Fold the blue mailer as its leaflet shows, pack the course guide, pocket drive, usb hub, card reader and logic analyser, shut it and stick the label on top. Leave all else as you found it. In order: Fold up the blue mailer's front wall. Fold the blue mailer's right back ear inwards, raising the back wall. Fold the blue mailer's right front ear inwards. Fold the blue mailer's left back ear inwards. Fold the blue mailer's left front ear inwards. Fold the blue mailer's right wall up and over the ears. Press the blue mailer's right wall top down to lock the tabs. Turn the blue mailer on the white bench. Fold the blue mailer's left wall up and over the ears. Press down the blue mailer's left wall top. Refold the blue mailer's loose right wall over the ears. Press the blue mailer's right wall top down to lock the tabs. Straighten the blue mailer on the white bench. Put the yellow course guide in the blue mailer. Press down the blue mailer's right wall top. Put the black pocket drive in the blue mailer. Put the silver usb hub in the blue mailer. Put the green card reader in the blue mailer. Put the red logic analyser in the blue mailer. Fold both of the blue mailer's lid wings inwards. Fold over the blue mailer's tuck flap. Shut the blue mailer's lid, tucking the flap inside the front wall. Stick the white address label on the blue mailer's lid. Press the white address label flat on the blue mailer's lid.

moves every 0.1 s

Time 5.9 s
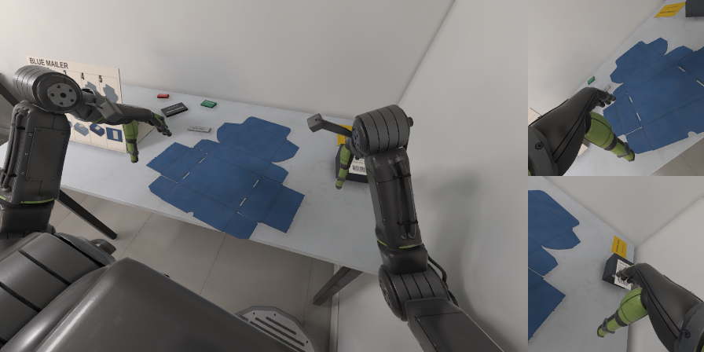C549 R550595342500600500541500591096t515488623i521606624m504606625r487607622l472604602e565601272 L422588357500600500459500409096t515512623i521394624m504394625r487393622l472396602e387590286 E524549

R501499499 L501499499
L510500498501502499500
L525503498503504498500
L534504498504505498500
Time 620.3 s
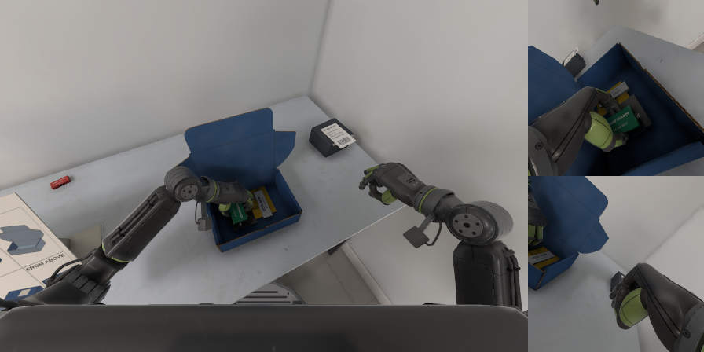C554 R564612323481591538458458580000t521544581i517548624m506543574r490540566l478539560e589616222 L477644321500600500408500460039t515483624i524429625m506429625r490457556l478458551e404614261 E500555

Lt500501500i500499500m500499500
Lt500503500i500497500m500497500
Lt500504500i500495500m500495500
Lt500508500i500488500m500489500r500502503l500502504
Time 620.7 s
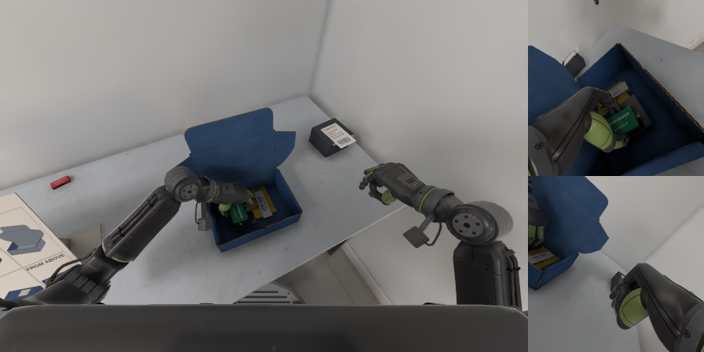C554 R564612323481591538458458580000t521544581i517548624m506543574r490540566l478539560e590616222 L477644321500600500408500460048t515488624i524424625m506424625r490457556l478458551e404614261 E500555

Lt500504500i500491500m500491500r500502506l500501503
Lm500495500r500502506l501502506
Lt500499500r500500502l500500503
Lt500499500r500500502l500500503
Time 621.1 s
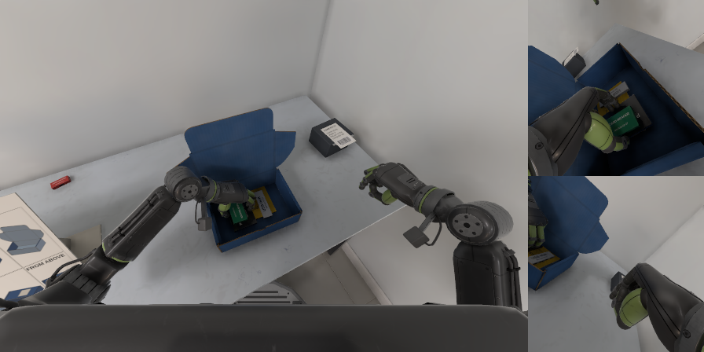C554 R564612323481591538458458580000t521544581i517548624m506543574r490540566l478539560e590616222 L477644321500600500408500460059t515491624i524417625m506417625r490459562l478460557e404614261 E500555

L499497500r500501503l500500502
L499488499
L499478499r500500502
L498470496l501501501
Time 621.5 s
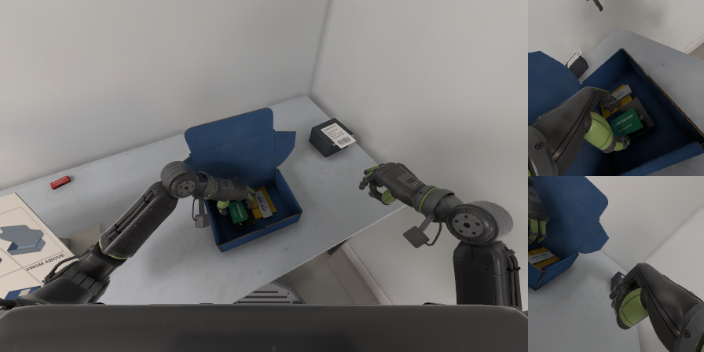C554 R564612323481591538458458580000t521544581i517548624m506543574r490540566l478539560e590616222 L477637321500600501408500460058t515490624i524417625m506417625r490460565l478460558e404613263 E500555

L497466492r500500501
L493466487r500500501
L491472485
L494483490
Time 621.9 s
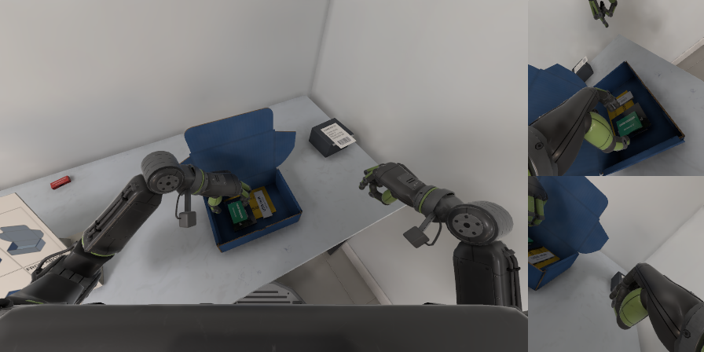C554 R564612323481591538458458580000t521544581i517548624m506543574r490540566l478539560e590616222 L474625316500600501408500460058t515490624i524417625m506417625r490460566l479461559e400610265 E500555

hold
hold
L500500500
hold
hold
